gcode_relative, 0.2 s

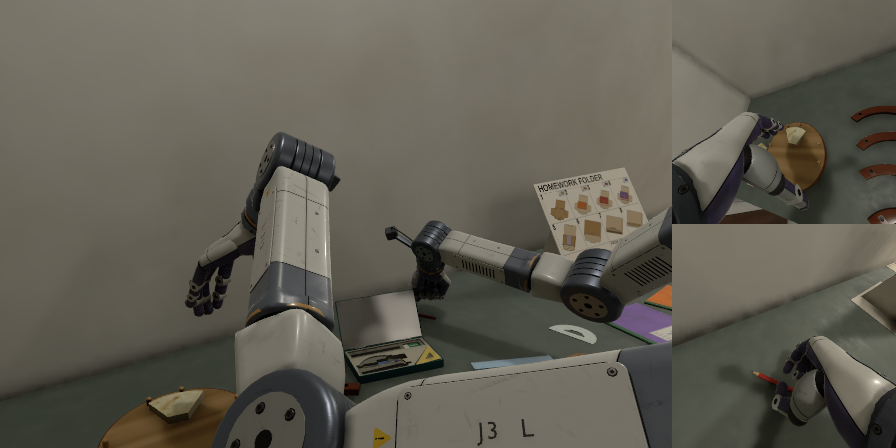R 626 -570 788, 31 9 -95, -2 -99 -10, 5, tips 18 32 107, 18 62 108, 6 43 74, -10 40 66, -21 39 60. L 649 6 1016, 0 0 -100, -100 0 0, 96, tips 15 12 123, 21 -106 124, 4 -106 125, -13 -107 122, -28 -104 102. Base. Camera 232 476 1296, 48 -84 -26, -87 -49 -4

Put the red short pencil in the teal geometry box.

T1 G91 G1 X-1.1 Y1.0 Z-11.0 A0.0 B0.0 C0.0 S5.7
